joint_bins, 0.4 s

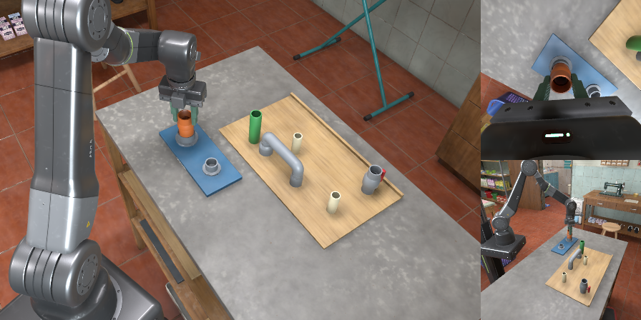R joints -25 41 83 0 55 0, 554 158 95, 0 0 -100, 42 -91 0, 40. Torso joints 448. Base. Camera -35 -462 958, 51 37 -77, 62 -79 3

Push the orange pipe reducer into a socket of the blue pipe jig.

127 129 128 127 127 129 152 128 128 128 128
